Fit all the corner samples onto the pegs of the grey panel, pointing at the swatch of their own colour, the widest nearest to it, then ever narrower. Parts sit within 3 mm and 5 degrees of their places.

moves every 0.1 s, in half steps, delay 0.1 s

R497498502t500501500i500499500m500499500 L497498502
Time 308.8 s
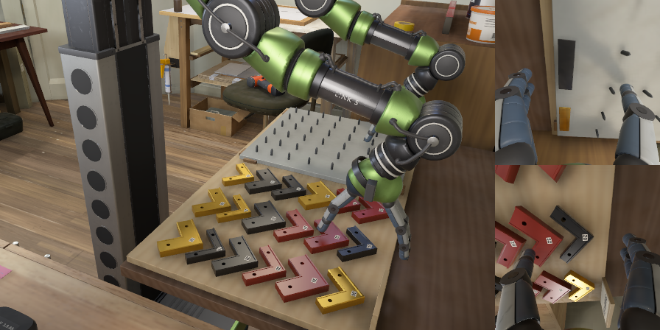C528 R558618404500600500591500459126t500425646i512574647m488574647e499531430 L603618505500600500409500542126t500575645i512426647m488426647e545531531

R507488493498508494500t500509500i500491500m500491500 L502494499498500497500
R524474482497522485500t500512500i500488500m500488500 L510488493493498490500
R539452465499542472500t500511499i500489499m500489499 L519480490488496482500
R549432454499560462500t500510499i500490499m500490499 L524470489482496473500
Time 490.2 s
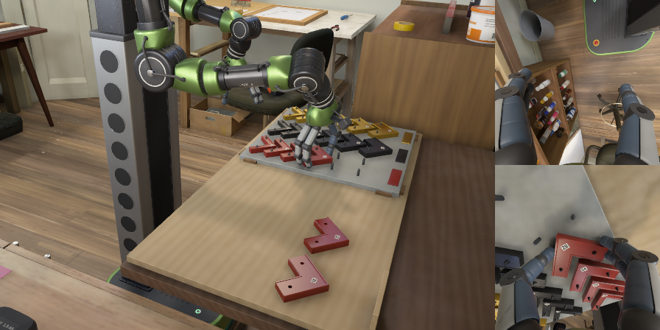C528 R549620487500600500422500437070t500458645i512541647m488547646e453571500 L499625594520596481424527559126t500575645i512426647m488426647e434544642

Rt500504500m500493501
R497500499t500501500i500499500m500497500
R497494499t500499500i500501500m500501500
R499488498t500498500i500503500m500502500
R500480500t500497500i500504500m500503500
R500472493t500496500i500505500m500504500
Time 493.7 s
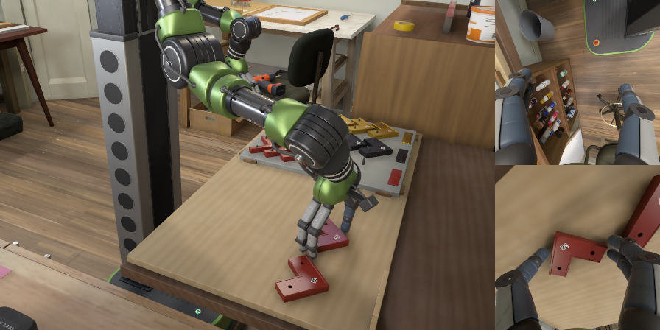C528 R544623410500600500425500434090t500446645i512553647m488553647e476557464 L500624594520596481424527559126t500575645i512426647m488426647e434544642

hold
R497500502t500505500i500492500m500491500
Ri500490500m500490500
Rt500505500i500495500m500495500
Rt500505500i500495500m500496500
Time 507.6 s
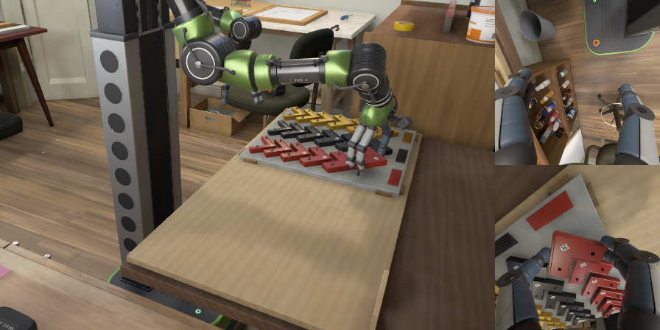C528 R577613473500600499425499434076t500452645i512542647m488547647e482563490 L500625594519596481424527559126t500575645i512426647m488426647e434544642

R498512504
R499516503
R498520501
R500524500
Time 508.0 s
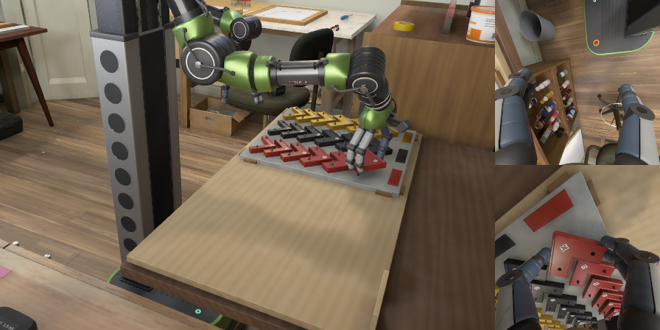C528 R577615473500600499424499435076t500452645i512542647m488547647e482563490 L500625594519596481424527559126t500575645i512426647m488426647e434544642

R500524500
R498522501
R497514499
hold
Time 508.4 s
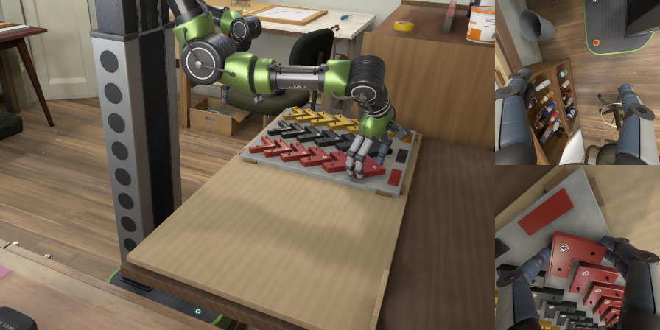C528 R577620473500600499424499435075t500452645i512542647m488547647e482563490 L500625594519596481424527559126t500575645i512426647m488426647e434544642

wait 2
Rt500504500i500499500m500495500
R498496501t500501500i500501500m500500501
R498494501t500498500i500502500m500502500
R498490501t500497500i500503500m500503500
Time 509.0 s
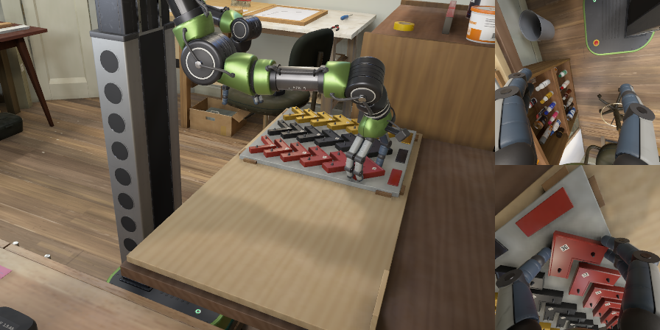C528 R577620473500600499424499435077t500452645i512543647m488548647e482563490 L500625594519596481424527559126t500575645i512426647m488426647e434544642

R497482499t500496500i500504500m500503500
R497472499t500493500i500511500m500507500
R494448499t500489500i500515500m500511500
R489424498m500508500
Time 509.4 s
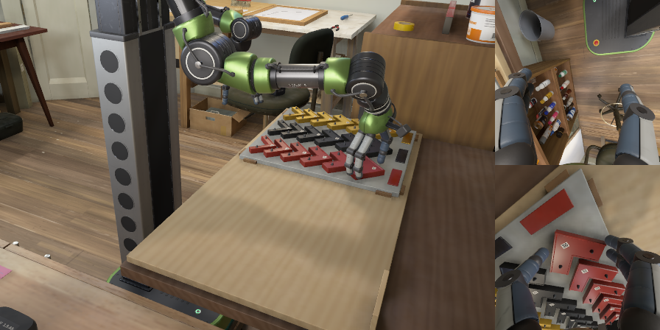C528 R577617473500600499424499435090t500445645i512551647m488553647e482563490 L500625594519596481424527559126t500575645i512426647m488426647e434544642

R474404493t500495500
R452400488
R422418479
R400444472
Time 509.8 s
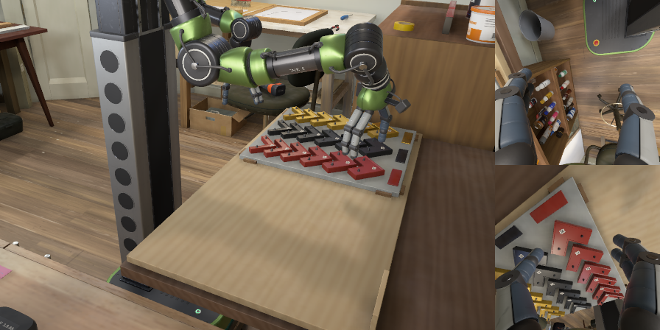C528 R572602472500600499424500435104t500439645i512560647m488559647e480564490 L500625594519596481424527559126t500575645i512426647m488426647e434544642

R385474467
R382490465
R377500466
R378500467
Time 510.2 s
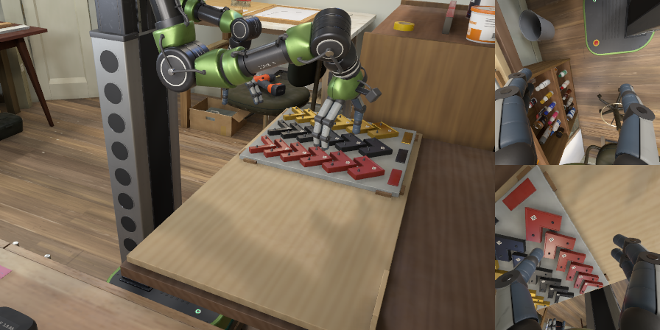C528 R553597467501600499424500435104t500439645i512560647m488559647e468568491 L499625594519596481424527559126t500575645i512426647m488426647e434544642

R387502469
R402502471
R425502477
R449500483
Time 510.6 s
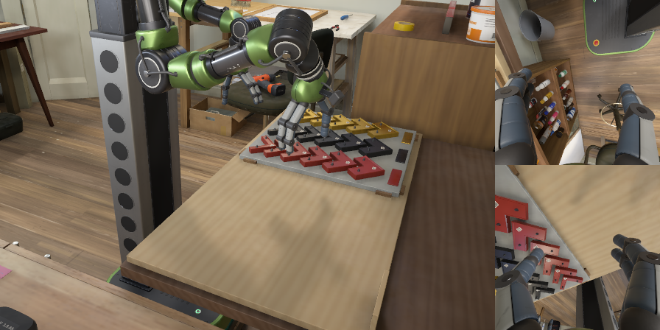C528 R535597461501600499424500435104t500439645i512560647m488559647e455571495 L499624594520596481424527559126t500575645i512426647m488426647e434544642

R473500491
hold
hold
hold
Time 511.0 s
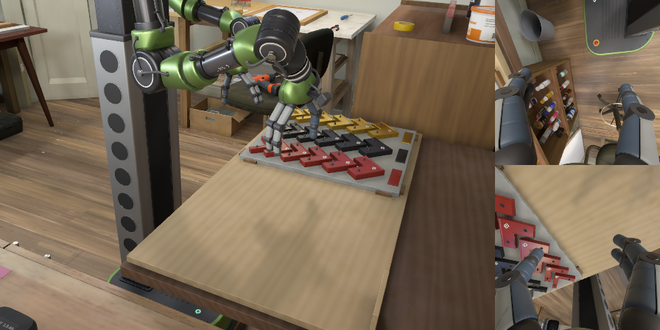C528 R530597460500600499424500435104t500439645i512560647m488559647e452571497 L499624594520596481424527559126t500575645i512426647m488426647e434544642

hold
hold
hold
hold
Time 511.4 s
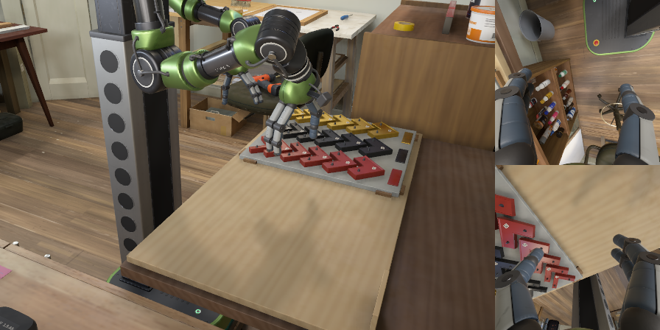C528 R530597460500600499424499435104t500439645i512560647m488559647e452571497 L499624594520596481424527559126t500575645i512426647m488426647e434544642

hold
hold
hold
hold
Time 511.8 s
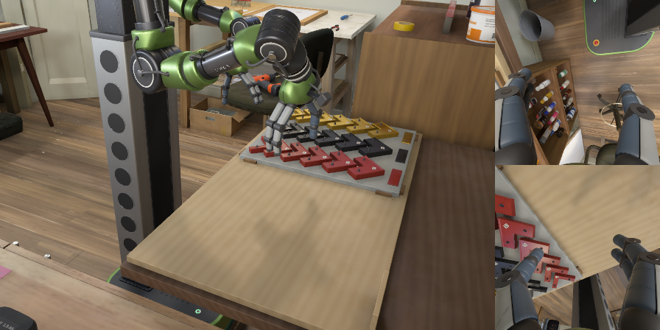C528 R530597460500600499424499435104t500439645i512560647m488559647e452571497 L499624594520596481424527559126t500575645i512426647m488426647e434544642

done
